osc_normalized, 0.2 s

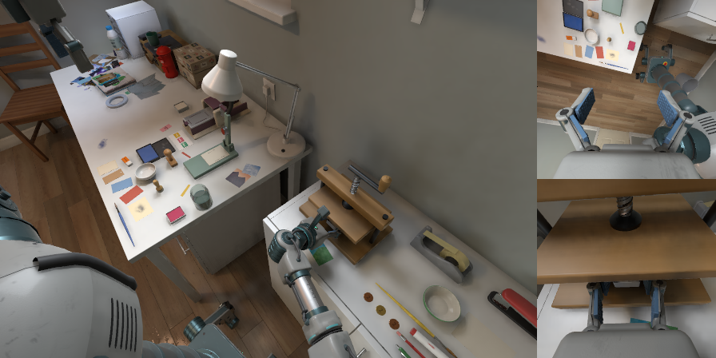R 596 -115 42, 89 -20 -42, -22 -98 -1, 49. L 317 399 506, 0 0 -100, 0 -100 0, 96. Base. Camera 186 -251 752, 45 44 -78, 65 -76 -5

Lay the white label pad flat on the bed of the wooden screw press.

[0.000, 0.000, 0.000, 0.000, 0.000, 0.000, -0.24, 0.000, 0.000, 0.000, 0.000, 0.000, 0.000, -1.00, 0.000, 0.000, 0.000]
